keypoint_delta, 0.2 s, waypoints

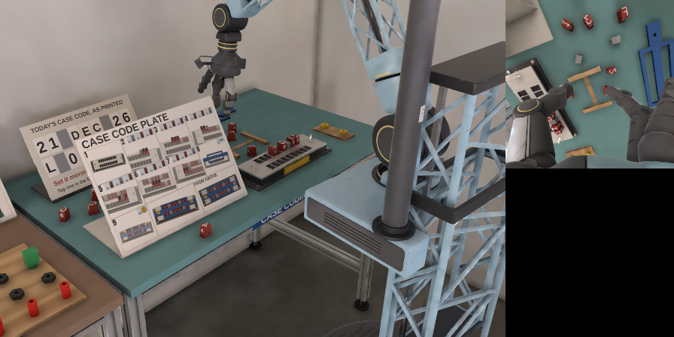R -101 667 1654, -12 99 -6, -39 1 92, 59, tips 0 -42 176, 30 124 157, 0 40 178, -30 125 157. Base. Camera 830, 0 48 88, 100 0 0

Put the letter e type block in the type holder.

R445488488495502500511501515t500500500i500500500m500499500r500500500 B500500500
